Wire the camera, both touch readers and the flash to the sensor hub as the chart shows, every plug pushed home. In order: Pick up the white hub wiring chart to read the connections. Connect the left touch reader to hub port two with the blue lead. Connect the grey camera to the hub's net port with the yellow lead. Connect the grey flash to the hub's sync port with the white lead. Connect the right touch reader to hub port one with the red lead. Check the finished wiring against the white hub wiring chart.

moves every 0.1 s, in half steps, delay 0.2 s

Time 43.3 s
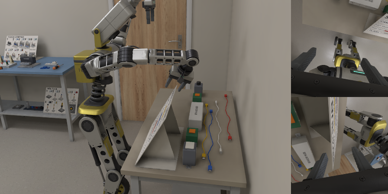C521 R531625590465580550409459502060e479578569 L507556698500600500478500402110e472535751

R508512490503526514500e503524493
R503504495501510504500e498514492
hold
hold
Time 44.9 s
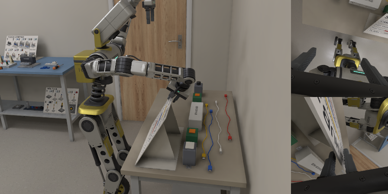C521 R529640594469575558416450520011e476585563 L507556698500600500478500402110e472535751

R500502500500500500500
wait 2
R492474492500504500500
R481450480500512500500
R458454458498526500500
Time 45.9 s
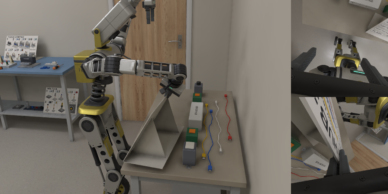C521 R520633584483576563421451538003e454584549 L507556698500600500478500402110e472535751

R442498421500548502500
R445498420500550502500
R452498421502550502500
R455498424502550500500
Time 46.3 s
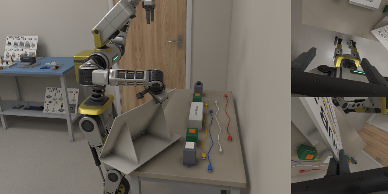C521 R507633567507576565441451564003e429592542 L507556698500600500478500402110e472535751

R457498427500550502500
R462500431500550502500
R465500432500550502500
R470498437500550500500e450548515
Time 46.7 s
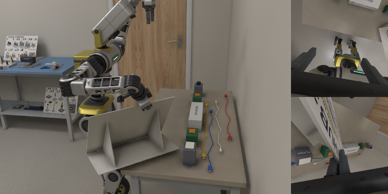C521 R497633550531575558469451581003e411603543 L507556698500600500478500402110e472535751

R473498441502550500500e455548518
R475500444502548500500e459542519
R476500446502550502500
R477498452500550502500
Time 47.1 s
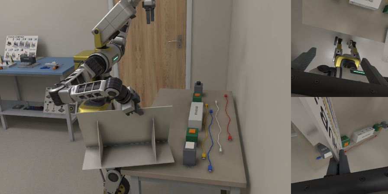C521 R491633537551575543500450587003e401613546 L507556698500600500478500402110e472535751

R478496456500550502500
R479498462502550502500
R480498465502548502500e475522518
R483498471502548502500e477520517
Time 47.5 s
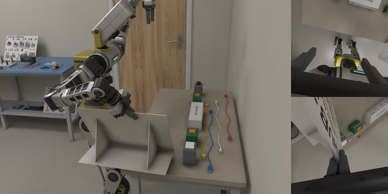C521 R486633526562575521533451581003e393618551 L507556698500600500478500402110e472535751

R484498475502548500500e477516517
R485500481502550502500e477512517
R486502483502548502500
R489520488504536499500
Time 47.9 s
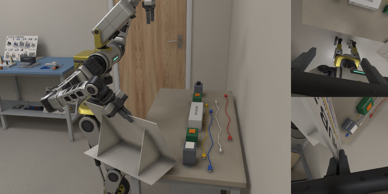C521 R482633520566575497560451563003e388622555 L507556698500600500478500402110e472535751

R490540494504522501500
R494540499
R498524500502502502500
R500510500
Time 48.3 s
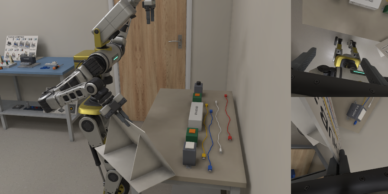C521 R480638518563575482573450547003e384623557 L507556698500600500478500402110e472535751

hold
hold
R500504502500502502540
R500504502500502502540
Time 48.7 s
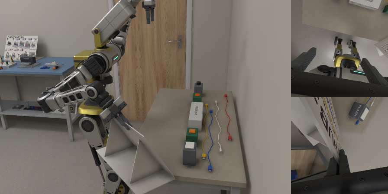C521 R480640518564575482573450547003e384623558 L507556698500600500478500402110e472535751

R500504500500500502540
R500500498500500500517
R500500500
hold
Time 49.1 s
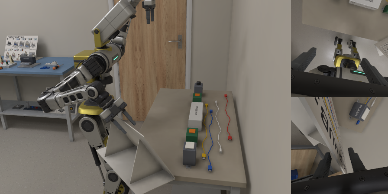C521 R480641518563575481573450546050e384623558 L507556698500600500478500402110e472535751

R496496501
R481470506e497508505
R463442510e493508508
R463420510e498500500
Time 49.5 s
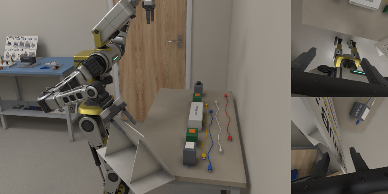C521 R478638518563575481574450546050e383623558 L507556698500600500478500402110e472535751

R474416510e512488487
R487444505
R496480501
R500498500
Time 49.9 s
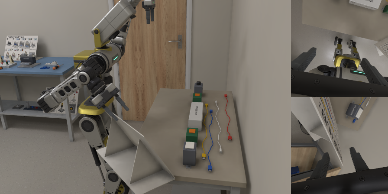C521 R472623520563575481573450546050e384623557 L507556698500600500478500402110e472535751

hold
B501500500
B509500500
B523500500
B539500500
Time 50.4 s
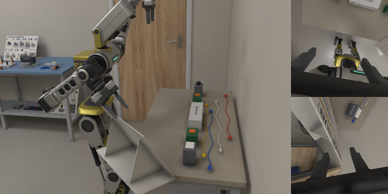C521 R473623520563575481573450546050e386622557 L507556698500600500478500402110e473535751

B550500500
B555500500
B552500500
B542500500
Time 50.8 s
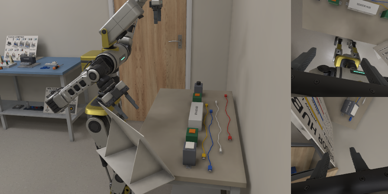C521 R490623516563575481573450546050e404622553 L524556695500600500478500402110e492535747

B528500500
B512500500
hold
hold
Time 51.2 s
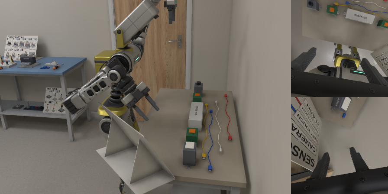C521 R506623513563575481574450546050e418622550 L541556691500600500478500402110e505535744

hold
hold
hold
hold
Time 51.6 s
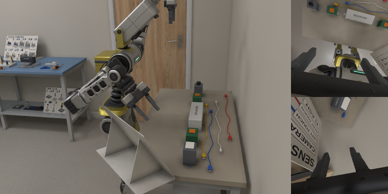C521 R505623513563575481573450546050e417622550 L539556691500600500478500402110e505535744

hold
hold
R524514505493480508500 L523528495500488500500e526512507
R548528512487458515500 L544558488500476500500e552526511
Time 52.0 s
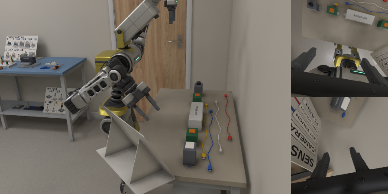C521 R505623513563575481573450546050e417622550 L540556691500600500478500402110e505535744

R560536513484450520500 L558572485500472500500e551526507
R556536512484450520479 L556570486502472498460e537518502
R550534512486450520500 L552572484502472498460e541522501
R552534513485450518500 L550576485500472498460
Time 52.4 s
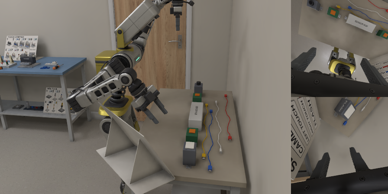C521 R516630515557582493559465573041e424616544 L550569688501600501497501400108e514540745

R552538513483450518500 L552582486500470498460
R548540512484450520500 L548584487502468498466
R545542510486450520500 L544588488502468498500e540526495
R545544509485450518500 L546594488500468498500
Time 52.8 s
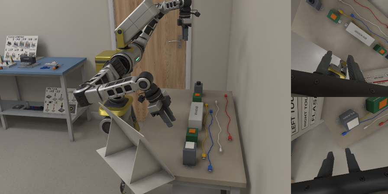C521 R527638518545589503531481593029e435607538 L561586685501600502520501402034e522544744

R545546509483450518500 L546598488500466498500
R545546509483450518500 L543598489500466498500
R543546509485450518500 L540600487500466498500e544538488
R541546507485450518500 L543600489502466498500e548544485
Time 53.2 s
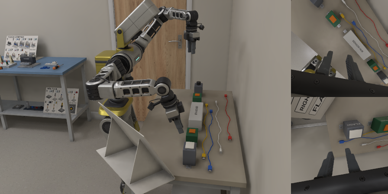C521 R536647520531595507496494600029e450600534 L570607683502600503543501410034e531550742

R543544507483450518500 L544600488502466498500e549550483
R543544507483450518500 L544598486500466498500
R543544507484450520500e587484514 L544598486500466498500e544552476
R542544505484452520500e588488519 L543598489502466498500e541556474
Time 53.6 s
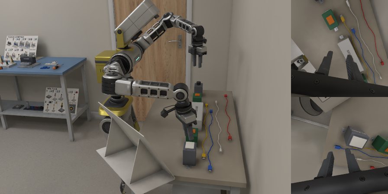C521 R545657522515599504460502592029e467595535 L580628680502600504565502424034e541561738

R544544505483452518500 L543598491502466498500
R544546503483450518500 L544598488500466498500e536560469
R546546502485450518500 L544600488500466498500e536570469
R546544502485450518500 L543604489500466498500
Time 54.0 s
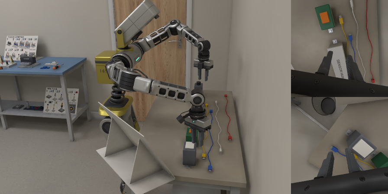C521 R554667523500600496430503571029e486595539 L589649678502600505582502442034e550573732

R546544502483450518500 L545602490502466498500
R544544503483450518500 L544598488501466496500
R541546501485452518500 L541594489499468496500e517578464
R535544500487458515500 L533586493500472498500
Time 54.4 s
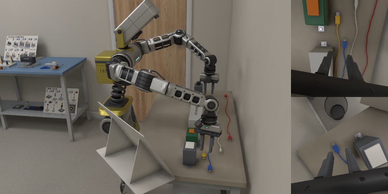C521 R564677523490598483409498540029e503600549 L598671675501600507594501465034e556588723

R521528502492476508500 L520554498500484498500
R506508501497492503500 L508518498500494498500
hold
hold
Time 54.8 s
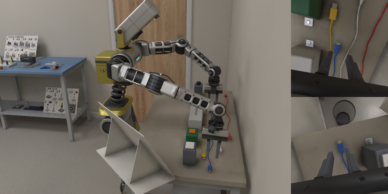C521 R569683523487596475403493522029e510605555 L603684674501600507598500478034e557598718

R494530499512502497505 L498528498500500500495
R487558499521506495500 L495556497
R487564497516506497500 L495562497
R496548501 L500546500
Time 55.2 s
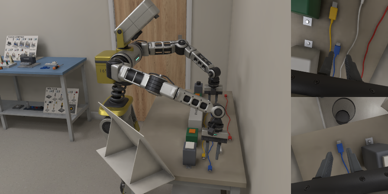C521 R567689523488598482403493523034e510610555 L602689674501600507598500479029e557602717

R500534502 L500534502
R500524500 L500524500
R502516500 L500516498
R500510500 L500510498
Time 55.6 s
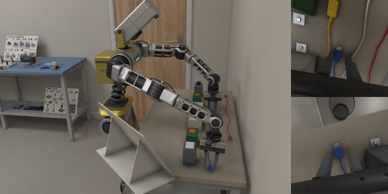C521 R567697523489598485403493524034e512616558 L602697674501600507598500478029e557607715

hold
hold
hold
R500504500500500500466 L500508500500500500471
hold
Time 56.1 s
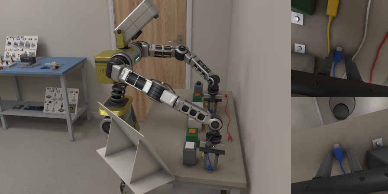C521 R567698523489598484403493524034e512617559 L602698674501600507598500478029e557608714

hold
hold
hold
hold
